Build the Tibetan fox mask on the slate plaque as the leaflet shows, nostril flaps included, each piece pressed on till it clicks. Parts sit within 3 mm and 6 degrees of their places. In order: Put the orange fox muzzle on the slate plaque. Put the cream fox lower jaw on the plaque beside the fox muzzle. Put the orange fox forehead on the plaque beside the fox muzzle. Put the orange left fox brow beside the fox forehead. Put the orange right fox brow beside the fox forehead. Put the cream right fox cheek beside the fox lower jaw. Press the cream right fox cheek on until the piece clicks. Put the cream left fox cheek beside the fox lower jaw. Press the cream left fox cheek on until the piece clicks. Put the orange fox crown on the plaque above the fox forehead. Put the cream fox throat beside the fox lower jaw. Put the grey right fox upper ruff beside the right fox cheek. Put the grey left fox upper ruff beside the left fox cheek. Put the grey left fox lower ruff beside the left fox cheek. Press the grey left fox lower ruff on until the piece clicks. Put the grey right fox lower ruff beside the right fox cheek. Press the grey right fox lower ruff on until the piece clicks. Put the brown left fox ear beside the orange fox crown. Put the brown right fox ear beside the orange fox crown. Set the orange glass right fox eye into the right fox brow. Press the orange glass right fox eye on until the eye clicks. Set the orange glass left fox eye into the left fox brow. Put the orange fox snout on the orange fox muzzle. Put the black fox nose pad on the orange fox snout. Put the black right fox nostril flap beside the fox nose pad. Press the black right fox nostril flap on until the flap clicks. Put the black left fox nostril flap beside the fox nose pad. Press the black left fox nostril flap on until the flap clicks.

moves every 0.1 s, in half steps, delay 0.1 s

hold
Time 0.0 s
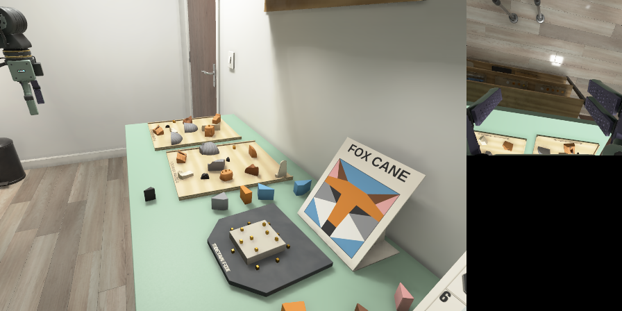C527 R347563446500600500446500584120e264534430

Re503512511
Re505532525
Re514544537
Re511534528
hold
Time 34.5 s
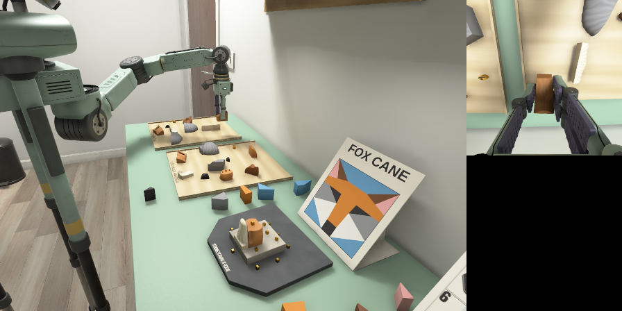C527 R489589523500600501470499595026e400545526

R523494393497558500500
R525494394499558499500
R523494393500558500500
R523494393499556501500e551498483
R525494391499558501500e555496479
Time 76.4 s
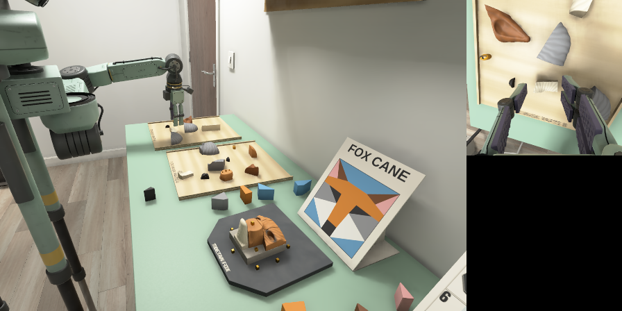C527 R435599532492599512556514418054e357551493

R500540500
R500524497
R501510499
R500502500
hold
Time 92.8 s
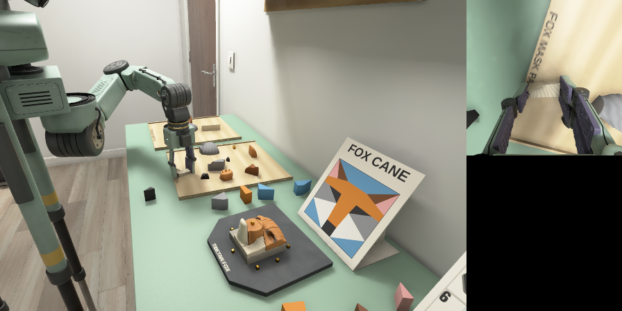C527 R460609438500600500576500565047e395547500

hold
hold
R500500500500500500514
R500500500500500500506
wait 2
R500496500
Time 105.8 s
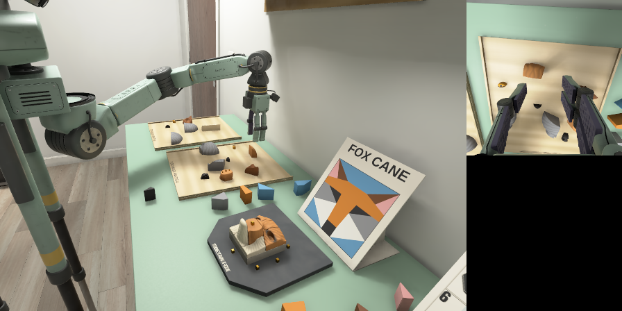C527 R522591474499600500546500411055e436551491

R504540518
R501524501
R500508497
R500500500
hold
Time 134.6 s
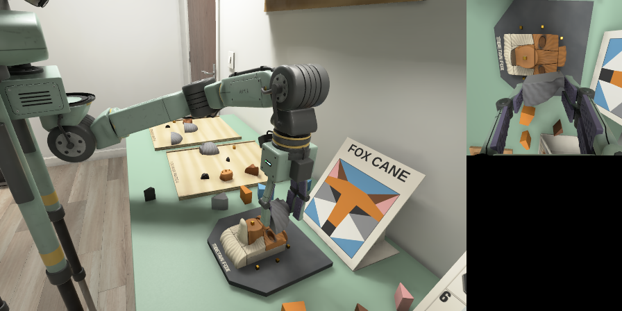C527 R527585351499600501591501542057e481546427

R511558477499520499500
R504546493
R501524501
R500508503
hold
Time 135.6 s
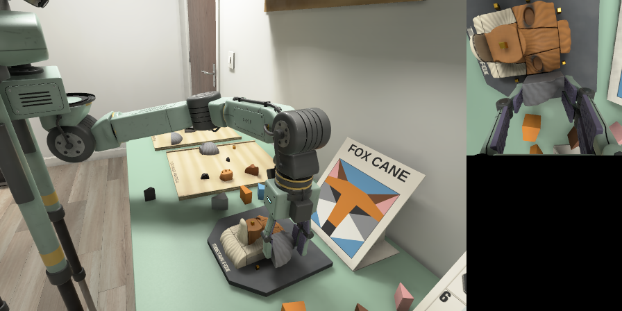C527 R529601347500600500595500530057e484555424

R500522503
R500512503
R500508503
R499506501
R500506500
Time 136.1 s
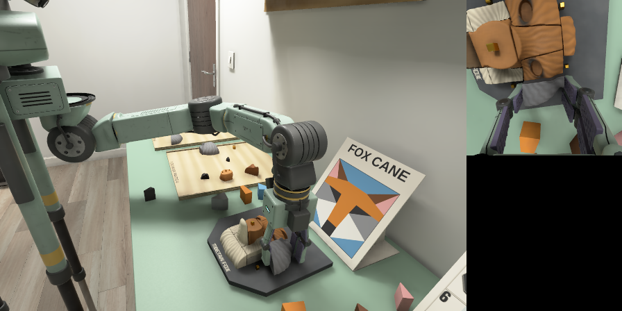C527 R529605347500600500595500530057e484558425

R500504500
hold
hold
hold
R500504500
R500508500
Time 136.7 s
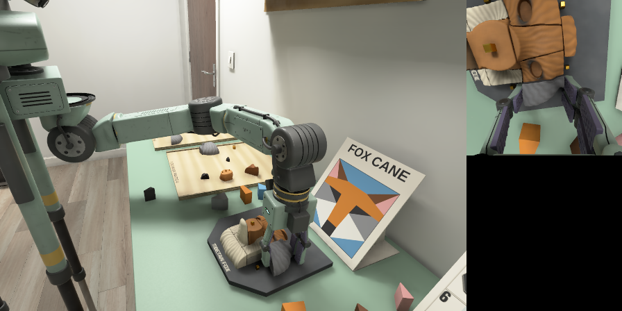C527 R529606347500600500595500530057e484558425

R500508500
R500506500
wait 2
R500502500
R500500500500500500514
R500500500500500500506
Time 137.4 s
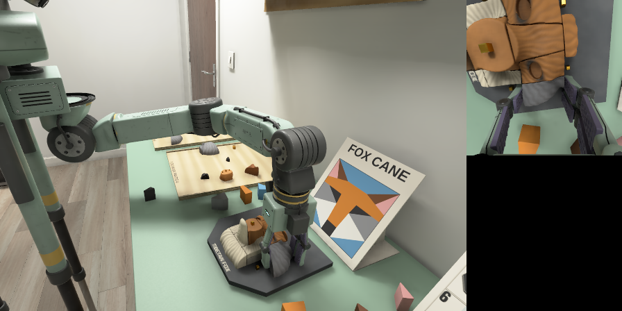C527 R529607347500600500595500530057e484559425

hold
hold
R499496499
R499476499
R499450501500498500500e496468496
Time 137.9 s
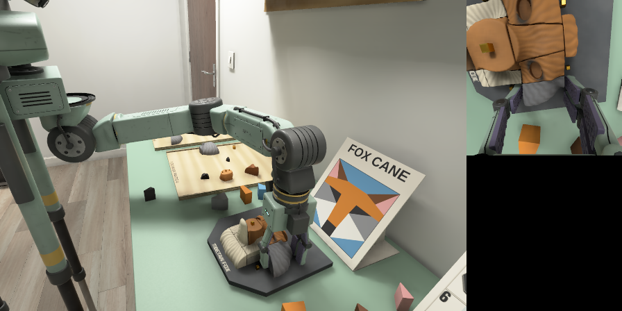C527 R529605347500600500595500530063e484558425

R497428511500492500500e491456503
R493416524500482500500e489456511
R484414544500468500500e483456534
R477422559500456500503e480456548
R473442569500446500500e477466562
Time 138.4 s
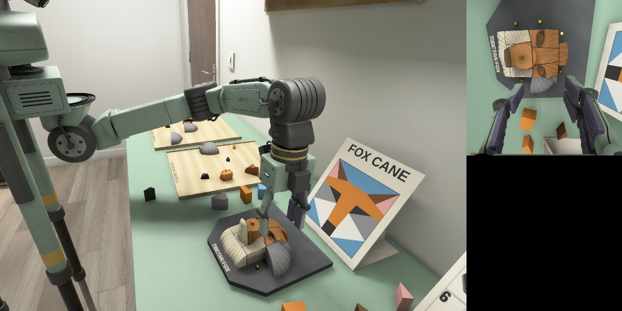C527 R526585356501600500587500550064e480546431

R471468573501442501500e474476568
R470492580500438503500
R467502586500434503500
R464508595501428501500
R463508593501428501500e450488586
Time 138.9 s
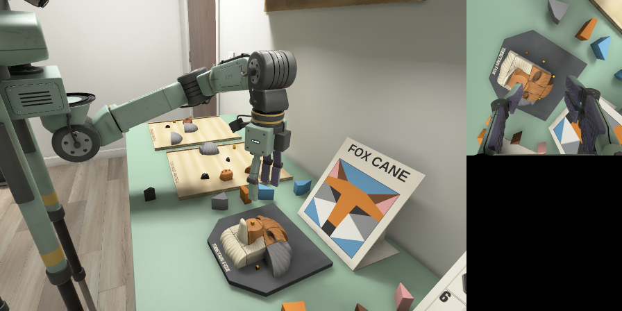C527 R518581375500600500550500587066e474543448

R465508593499428501500e443486584
R464508592499430501500e440488579
R464508592500428503500e436490575
R464508592501428501500e433492569
R465508593501430501500e427492566
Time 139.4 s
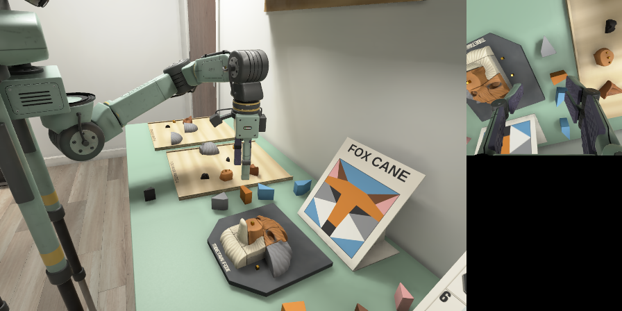C527 R509583400500600500486500599066e459540470

R465508593500428500500e422488560
R465506590500430500500e420488553
R464506589500430503500e419490549
R465506590500430503500e418490542
R465508593501430501500e413490538
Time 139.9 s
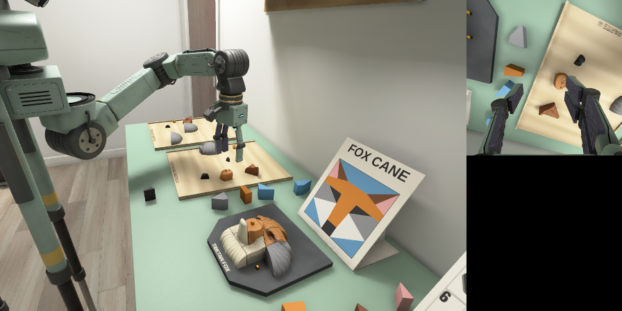C527 R499585424500600500428500569066e438538486

R464506592500430500500e414492532
R464506592500428500500e415496528
R464506592501430501500e428518529
R465508590501432501500e433524526
R465508590500430500500e426508516
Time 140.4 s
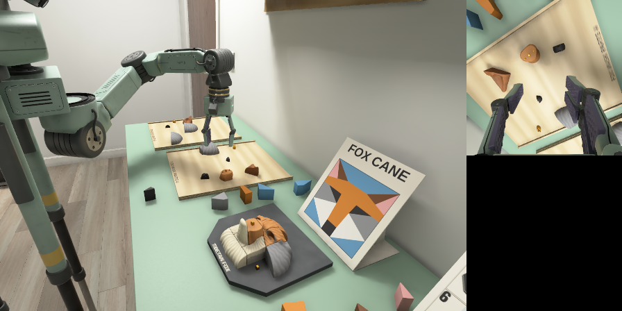C527 R489587451500600500400500505066e411539496

R464508592500428500500e424496508
R464510592501428501500e426492502
R465514590501432501500e434494501
R470526580501440501500e445502501
R476538563500452500500e458508503
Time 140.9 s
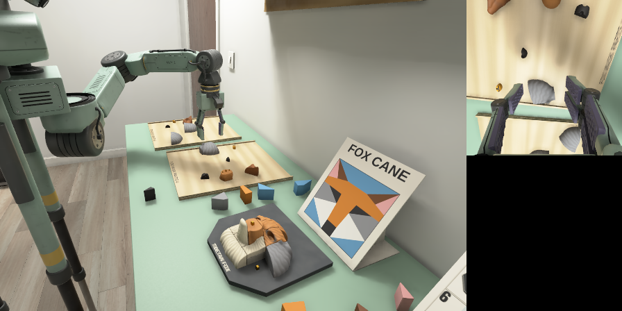C527 R481589473500600500414500449066e396538497

R486544537500470500500
R494538514
R500524503
R500508500
R500500500500500500500
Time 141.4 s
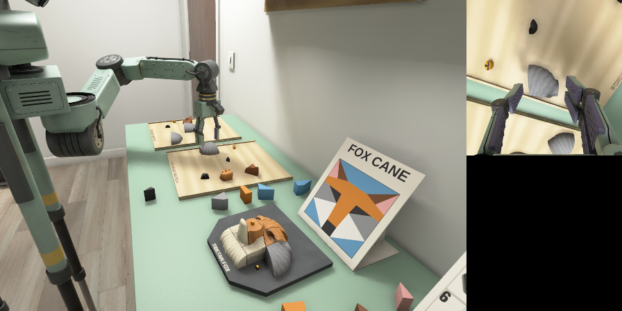C527 R478598480500600500425500434066e390542499

R500500500
R500504500500498500500
R501520499500496500500
R501538499500494500500
R500548497
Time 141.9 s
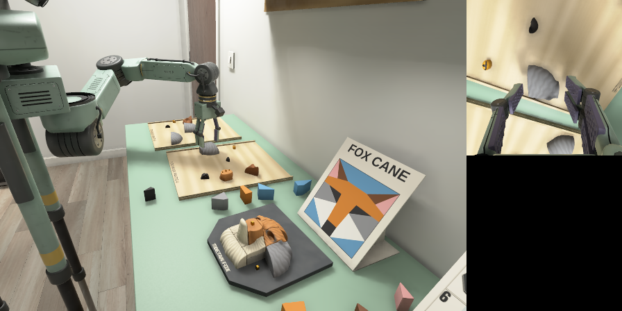C527 R478601479500600500426500433066e390542499

R500546500
R500528500
hold
R500502500
R500500500500500500482
hold
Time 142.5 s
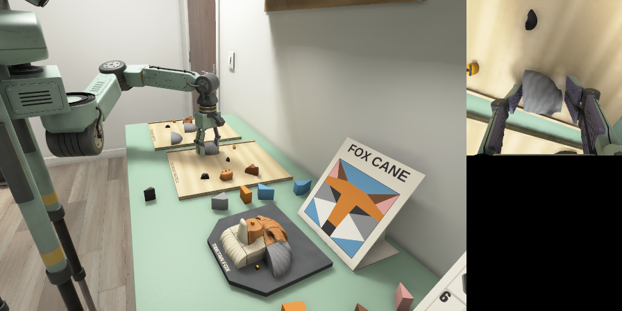C527 R478609479500600500427500432066e390547500

hold
hold
hold
hold
hold
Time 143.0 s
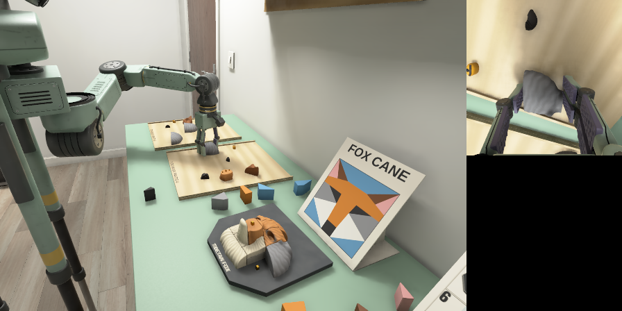C527 R478609479500600500427500432057e390547500

hold
R500476497500502500500e500482494
R503454492500508500500
R510444473501526499500
R519450451500546500500
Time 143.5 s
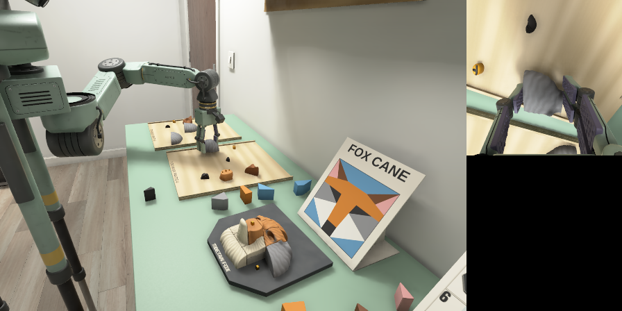C527 R478604478500600500425500434056e390544499

R523462435501560501500
R526474427501566501500e554496498
R529482424500570500500e561500496
R529484424499572501500e564506496
R527488425499570501500e565508495
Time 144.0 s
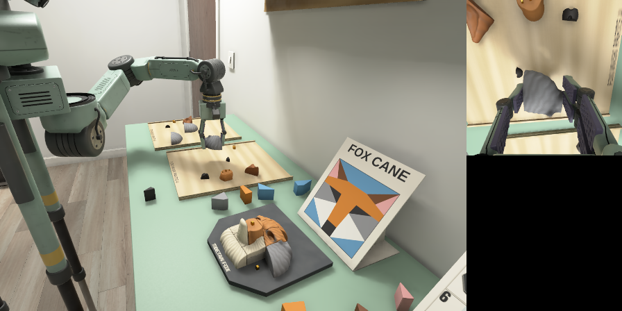C527 R485595462500600501402500482056e403542498

R526488424499572499500e567508491
R527488422499572499500e568510489
R527490425500570500500e571508483
R527492425500570500500e572508479
R527492422500572500500e575512476
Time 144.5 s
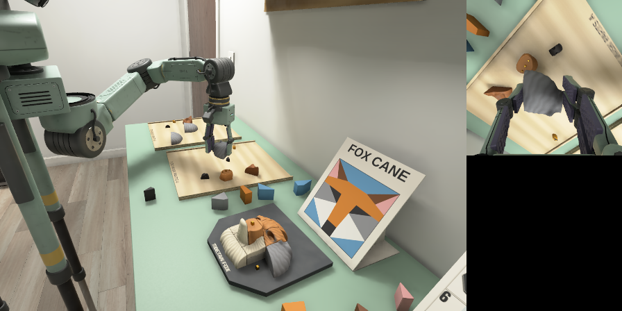C527 R492592442500600500411500546056e421544496

R526492424499570501500e574510472
R527494425499570501500e572508468
R527494425499570499500e571508464
R527492425499570499500e570508459
R527492422500572500500e570506454
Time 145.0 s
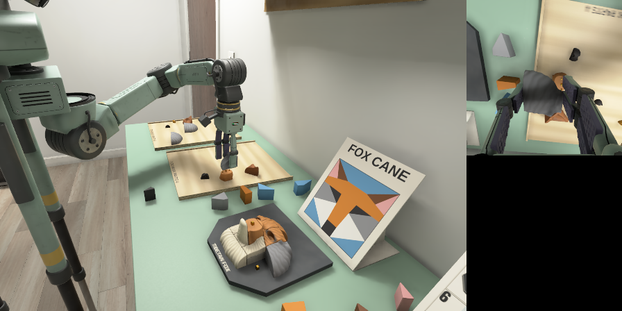C527 R500589419500600500464500593056e444547485

R526492424500572500500
R527492422499572499500e563506450
R527492425499570499500e548480447
R527492425501570499500e546478444
R526492424500570497500e548494441
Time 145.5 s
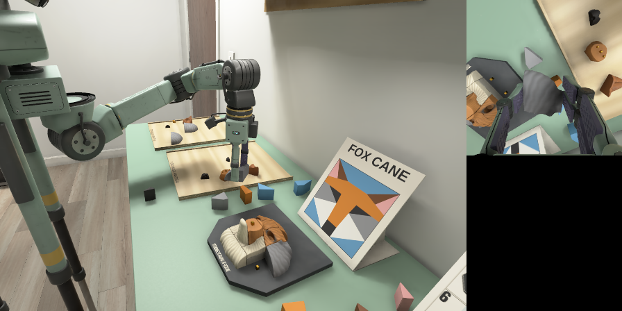C527 R506588401499600500523500597056e457546474

R526500427499568499500e548510444
R524508431500566500500e546514444
R520522441500556500500e538520454
R516536456499542499500e527522468
R510542476499524499500
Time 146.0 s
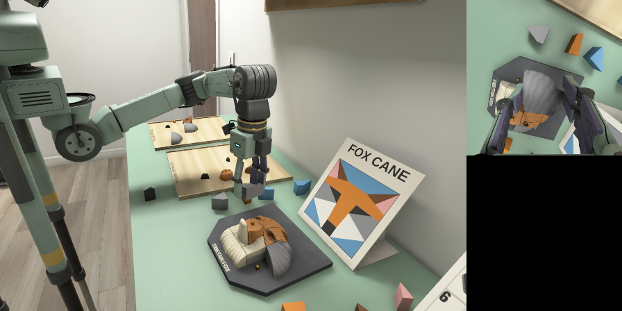C527 R513590381500600501577500564056e471549457

R503540492
R499524499
hold
hold
R499502499
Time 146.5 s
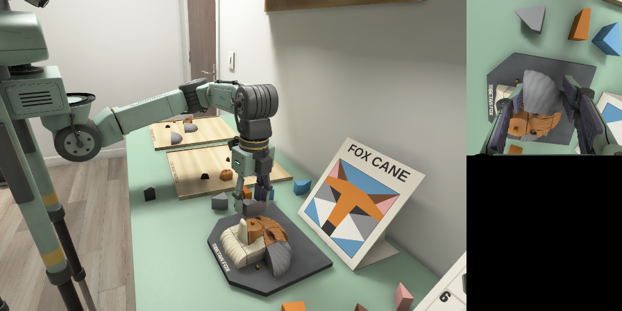C527 R514597379500600500581499559056e472552457

R497508497499498501500
R499516499
R500524500
R500528500
R500526500
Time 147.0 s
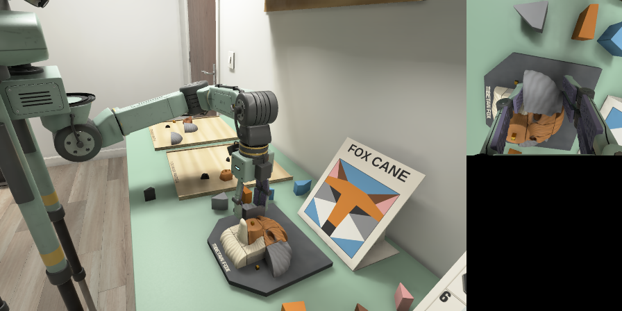C527 R513601379500600500581500559056e472554458

R501520499
R500512497
R500506497
R501504499
R500506500
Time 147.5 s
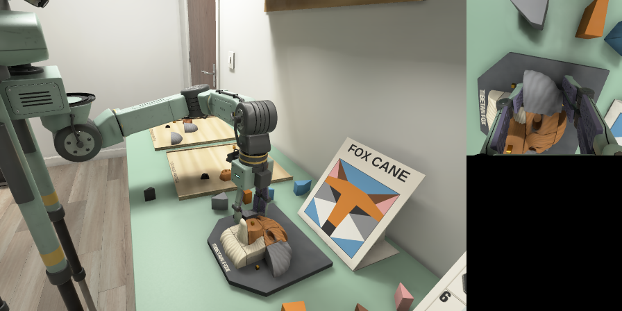C527 R514605378500600500580500559056e473557458

R500506500
hold
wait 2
R500502500
R500506500
R500510500
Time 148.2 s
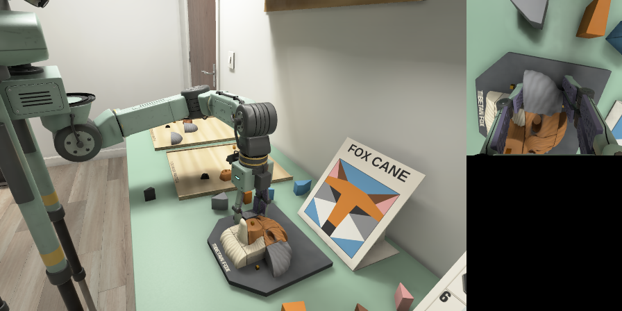C527 R514606378500600500581500559056e473558458

R500508500
hold
hold
R500502500
R500500500500500500515
R500500500500500500506
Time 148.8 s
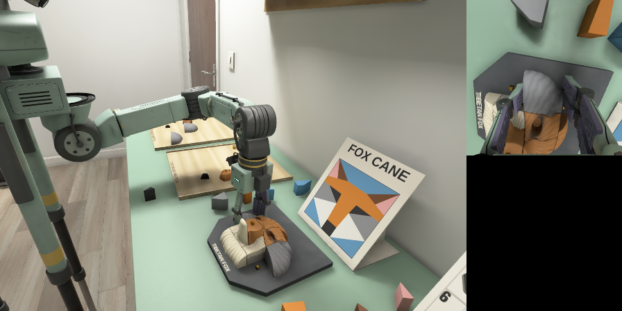C527 R514607378500600500581500559056e473558458

hold
hold
R500496500e499488499
R500474500
R500450503500498500500
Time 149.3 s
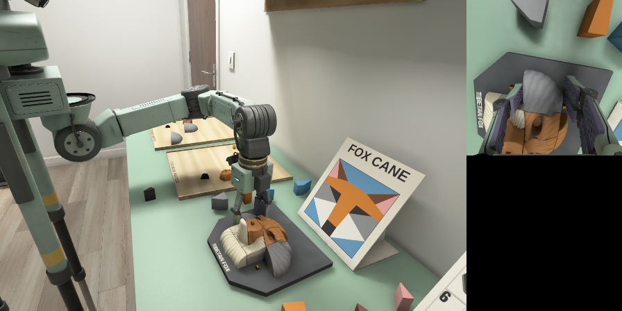C527 R514606378500600500581500559063e473557458

R497436511500494500500
R491438525500484500500
R480452554500466500500e466468539
R468470579501452501517e449472562
R463486596501442501500
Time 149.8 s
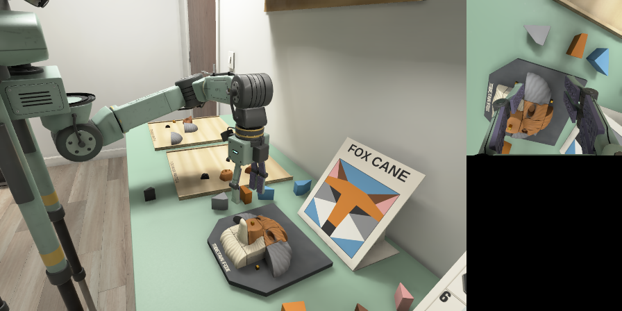C527 R510592386500600500568500573063e468550462

R463494602499436501500
R461500606499434501500e417492579
R458502609501432501500
R458500609501432501500
R460498607500432500500
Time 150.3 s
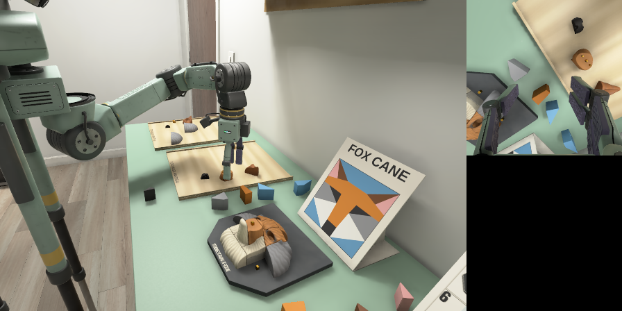C527 R499591417500600500510500600080e443547486

R460500607499434501500e402496552
R460500607500434503500e399490543
R460500604501434501500
R460500604501434501500
R460500604501436501500
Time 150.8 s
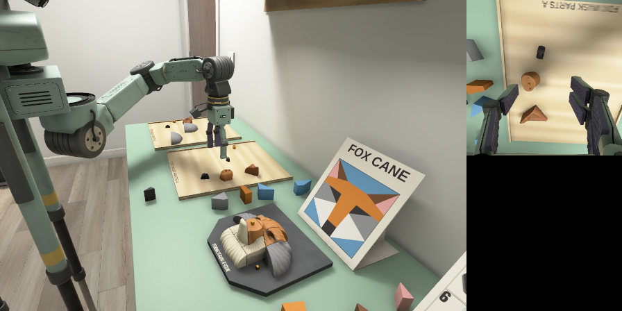C527 R488590445500600499450501587080e416546498

R460500607501434501500e405494515
R460500607501434501500e405492509
R460498607501434501500e414494504
R461498606501434501500e424496499
R460500604501434501500e431494495
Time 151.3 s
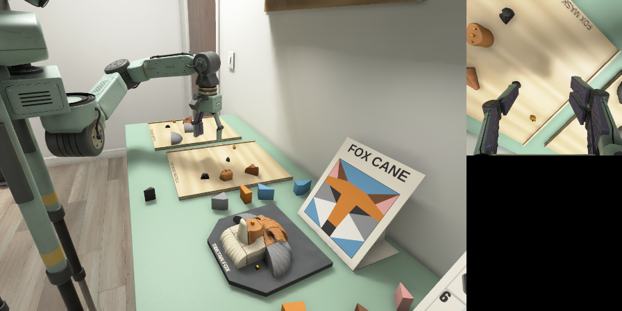C527 R479590471500600499412500547080e396546500

R460500607500434500500e434494492
R461498606501436499500e443494491
R461498606503434500500e452494491
R460500604501436501500e459492490
R458500606501434501500e468492490
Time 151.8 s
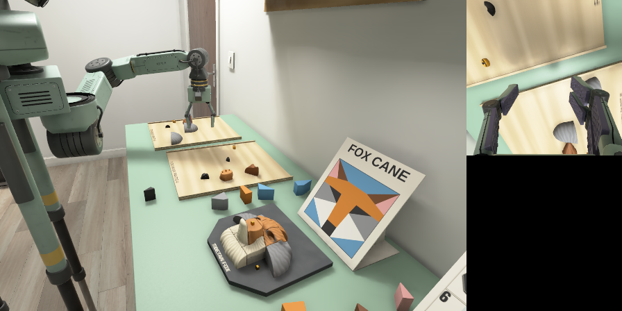C527 R468590499500600499401500488080e380544498

R460500607501432501500e475494491
R461502603503436500500e483496494
R461506603503436500500e489498497
R468518587501446499500e493506501
R476532569501458499500e494512503
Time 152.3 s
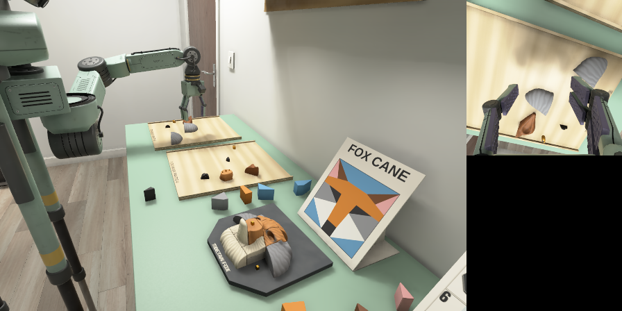C527 R457591527500600499426499433080e374543496

R484542541501474501500
R494540517501490501500
R501526504
hold
R500500497
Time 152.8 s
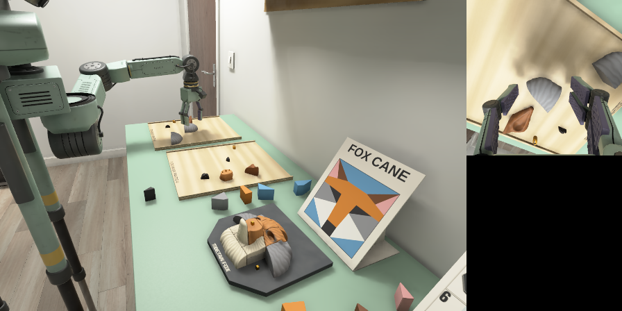C527 R454600535500600499437499422080e373547498

hold
R501502499
R501518499
R503534497500498500500
R503542497
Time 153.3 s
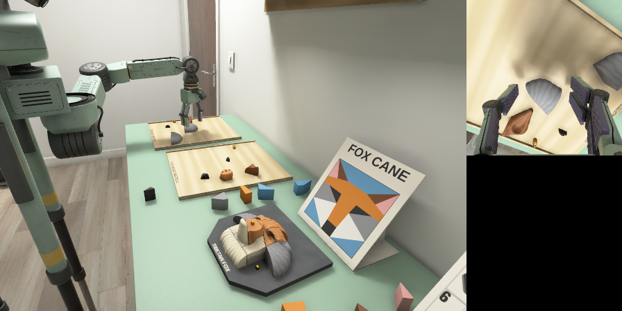C527 R455602535500600500437500422080e373548498

R501538499501500499500
R500524500
R499510501
hold
hold
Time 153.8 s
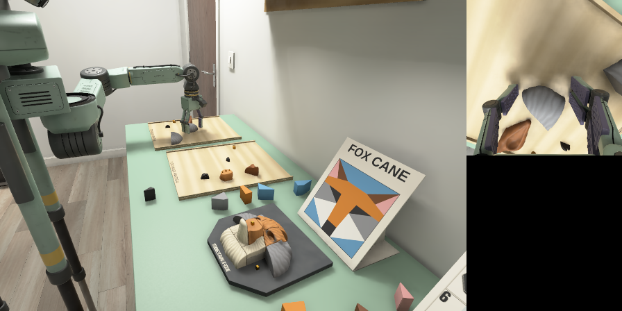C527 R455609535500600500438500422080e372552499

R500500500500500500482
hold
hold
hold
hold
hold
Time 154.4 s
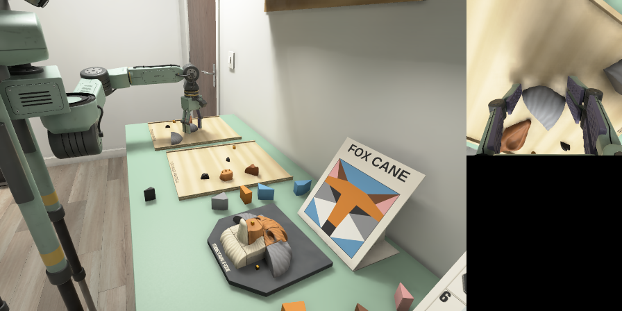C527 R455609535500600500438500422070e372552499

hold
hold
R500476497e501482496
R503452489500504500500e506470494
R509436466500516500500e503466492
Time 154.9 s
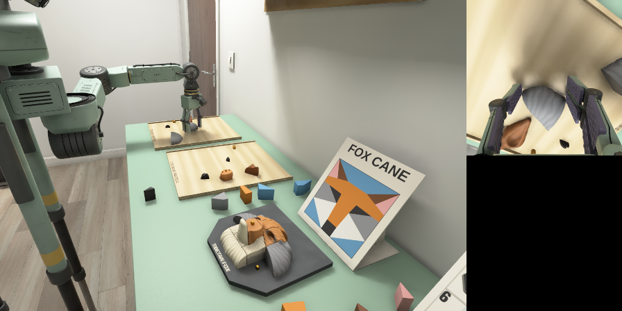C527 R455605534500600500437500422069e372551498

R515436441500528500500e500468492
R520444418500538500500e500472492
R525458405499546501500e503480494
R528476397499550501500e509488497
R529488396499552501500e513494501
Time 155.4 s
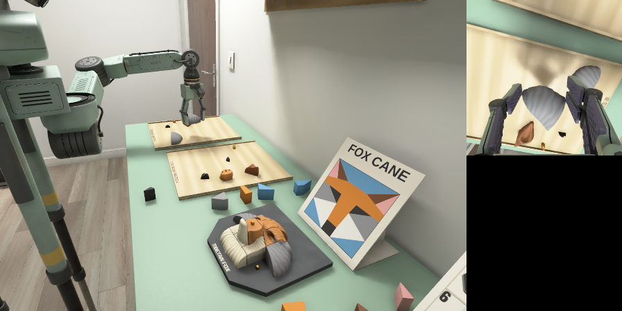C527 R461591512500600501414501450069e372543496

R529494393499552501500e520500506
R528496391497552500500e524502507
R528496388497552500500e532500507
R528496394499550501500e540500509
R529496390500552500500e551500509
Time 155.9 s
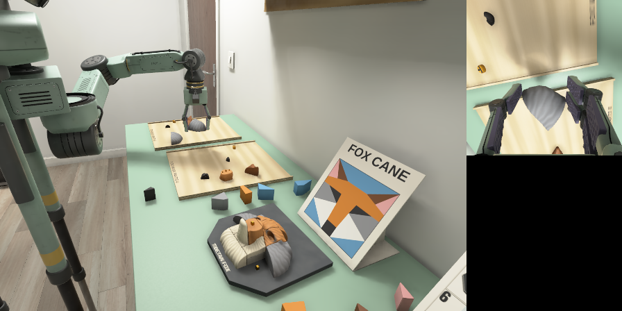C527 R468590483500600501400500495069e380542497

R529498393499552499500e555500507
R528496394497552500500e562498506
R528496394499550501500e571494503
R529496390500552500500e581494499
R529496393499550499500e582494495
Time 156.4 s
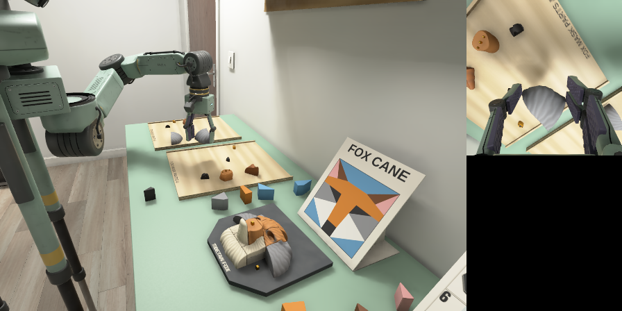C527 R474589457500600501407499537069e393541499

R528496391497552500500e591494489
R528498394499550501500e593492484
R529496393500552500500e601492477
R529496393499550499500e599494470
R528496391499552499500e599494461
